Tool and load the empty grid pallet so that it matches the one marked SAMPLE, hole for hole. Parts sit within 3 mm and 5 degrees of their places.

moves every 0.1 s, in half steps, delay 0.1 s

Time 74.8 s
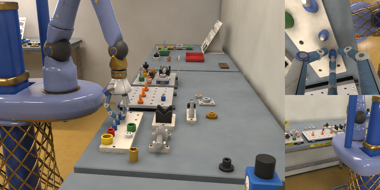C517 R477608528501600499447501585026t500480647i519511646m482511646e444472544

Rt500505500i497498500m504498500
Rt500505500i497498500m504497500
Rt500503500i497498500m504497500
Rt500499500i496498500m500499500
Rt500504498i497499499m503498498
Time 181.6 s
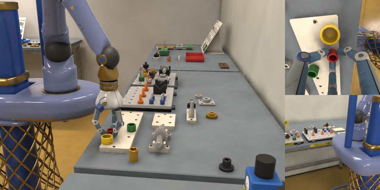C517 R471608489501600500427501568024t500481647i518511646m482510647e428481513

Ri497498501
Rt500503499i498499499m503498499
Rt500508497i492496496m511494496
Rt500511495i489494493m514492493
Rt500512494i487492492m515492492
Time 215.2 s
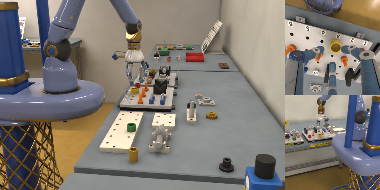C517 R489592601501600499539501592046t500469647i527516646m473516646e449472561

R498500445500498500500
R498500442
R499500443
R500500442497498500500
R500500439
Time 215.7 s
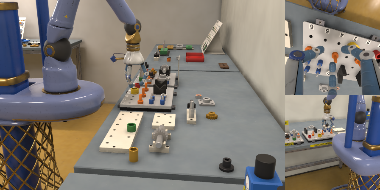C517 R489592586501600499538501592046t500469647i527516646m473516646e442469557

R498500438500498500500
R499500433
R499502430
R499500428499498502500
R502498427
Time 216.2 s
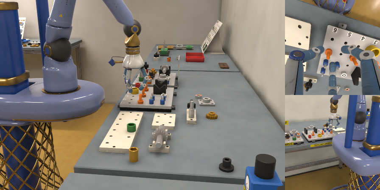C517 R489593568501600499537500593046t500469647i527516646m473516646e438468553

R503498428498498499500
R502498430498498499500
R498498432
R493500431499498502500
R497500429
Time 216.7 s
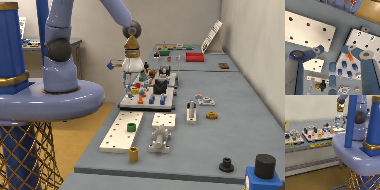C517 R489592548501600499535500594046t500469647i527516646m473516646e435468547

R500500429498498499500
R501500432498498499500
R500500436
R501500437
R500502439499498502500
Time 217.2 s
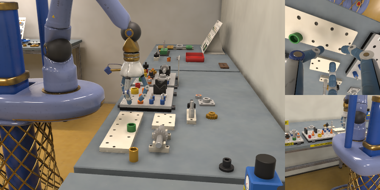C517 R489592530501600499533500594046t500469647i527516646m473516646e435469541

R500500439e498510468
R499500443498498499500
R499498446
R498498448
R499498450500498500500
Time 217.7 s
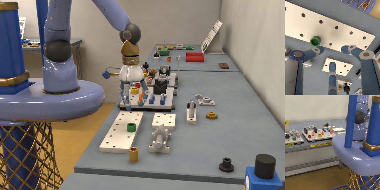C517 R489592514501600499532501595046t500469647i527516646m473516646e434472533

R499498453
R502502458
R501508463
R500516474
R500522484
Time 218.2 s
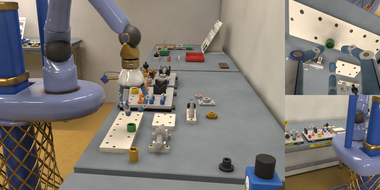C517 R489593502501600500531500595046t500469647i527516646m473516646e435475526

R501524493
R500520497
R500512500
hold
hold
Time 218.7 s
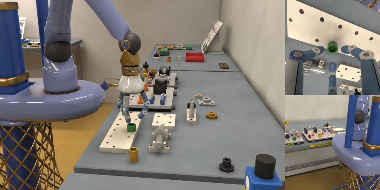C517 R489598501501600499531500595046t500469647i527516646m473516646e437477523

hold
R500502500
R500506500
R500510500
R500512500
R500512500
R500510500
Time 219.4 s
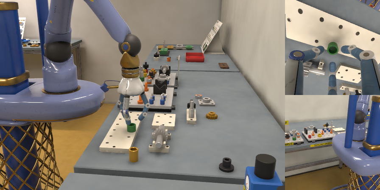C517 R489600501501600499531501595046t500469647i527516646m473516646e438478522

R500510500
R499510502
R500510500
R500508500
R499510502
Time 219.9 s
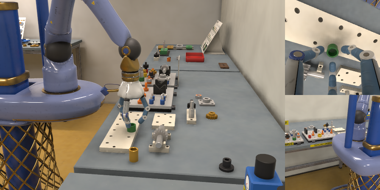C517 R489603501501600499531501595046t500469647i527516646m473516646e439479521

R499512502
R499512502
R499512502499498502500
R499512502
R500508500500500500500
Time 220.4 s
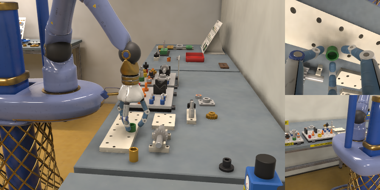C517 R489606501500600499531501595046t500469647i527516646m473516646e441481520

hold
hold
hold
Rt500505500i496498500m504498500
hold
Rt500505500m504498500
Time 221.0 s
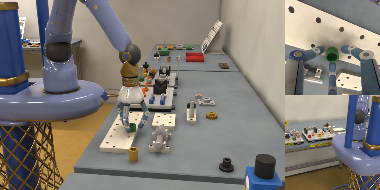C517 R489608501500600499531501595045t500470647i527516646m474515646e441481519

Rt500505500i496498500m504498500
Rt500505500i496498500m504498500
Rt500505500i496498500m504498500
Rt500501500i496498500m504497500
Ri496498500m499500500
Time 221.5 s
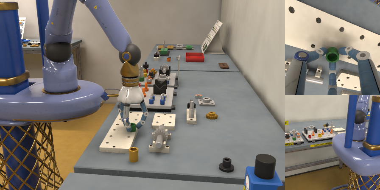C517 R489607501500600499531501595031t500478647i521512646m480512646e441481519

Rt500499499i496498500m499500500
Rt500505498i497498498m505497498
Rt500512496i490494495m513492495
Rt500514495i488492493m516491493
Ri487492493
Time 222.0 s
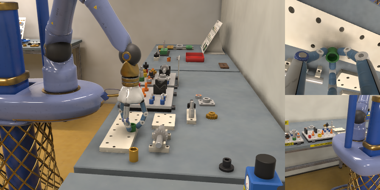C517 R489608501500600499531501595027t500479646i518511646m481511646e441481519

R500498500m514491493
R499492502
R499488502i488492494
R500488500
R500488500
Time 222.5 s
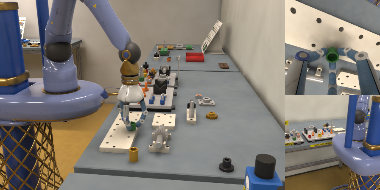C517 R488606501500600499531501595027t500479646i518511646m481511646e441480520

R500486500
R500488500
R500492500
hold
hold
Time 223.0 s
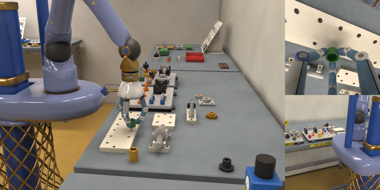C517 R488603501500600499531501595027t500479646i518511646m481511646e439479521

R500488500
R500478500
R500470500
R500468500
R500462500
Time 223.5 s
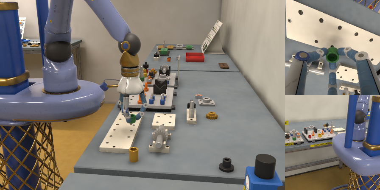C517 R488598501500600499531501595027t500479646i518511646m481511646e437477523

R499460504
R499470520m513490493
R500482536
R500490548
R499494556
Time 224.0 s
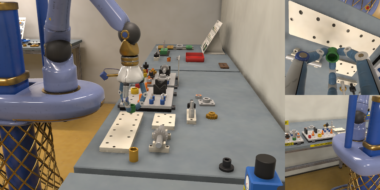C517 R488591507500600499531501595027t500479646i518511646m481511646e434473529

R498498560500502500500
R498502564
R498504564
R499504566
R498500567
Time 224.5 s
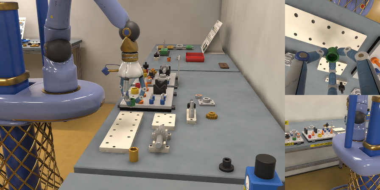C517 R488591524500600498532502595027t500479646i518511646m481511646e433470538

R497500569
R499498568502502501500t500513495i487491494m515489492
R501498570t500512495i489492494m514490493
R497498572
R496500573
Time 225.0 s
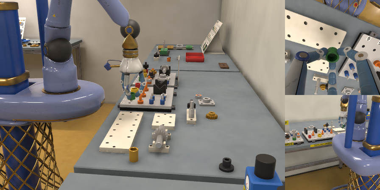C517 R487591543500600498532502595026t500479647i518510646m481511646e433468546

R495498570t500513494i488491493m514490492
R498496567501502498500t500514493i486490492m516489490
R499500566t500516492i484489491m518487489
R500504564t500514493i486491492m516489491
R500504561t500513495i488492494m514490493
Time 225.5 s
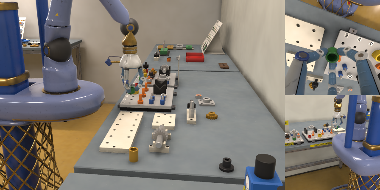C517 R486591562501600498533502594026t500479646i518510646m481510646e433467553

R500500558t500512495m513491493
R499498556
R499500550i489493494
R501508541
R501516534502502501500e530508491
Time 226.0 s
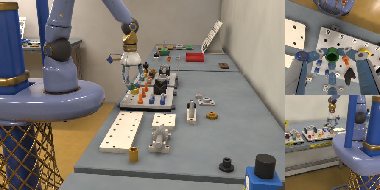C517 R486591577501600498533502594026t500479646i518510646m481510646e436467556

R501524521
R502528507
R500526503
R497522500t500514494i487491493m514489492
R497512500t500512495i489492495m512490494
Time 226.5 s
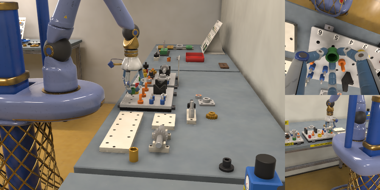C517 R486598581500600499534501594026t500479646i518510645m481510646e444470554

hold
hold
R502500501
R500502503
R499504502
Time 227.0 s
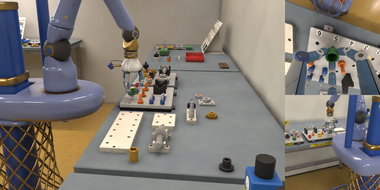C517 R486599581500600499534501594027t500479647i518510646m481510646e445470554

R500506500498500499500
R500508500497500500500
R500508500
R500506500
hold
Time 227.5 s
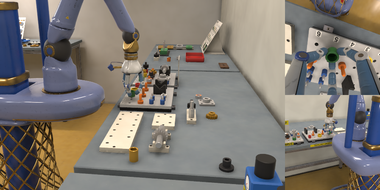C517 R486601581500600497534502594027t500479647i518510646m481510646e447471554

R499500502
hold
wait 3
R500502500
R500504500
R498506499
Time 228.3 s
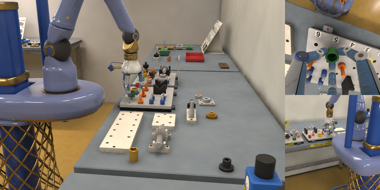C517 R486601581500600497534502594027t500479647i518510646m481510646e448472554

R498506499
R500506500
R500508500
R500508500
R500506500
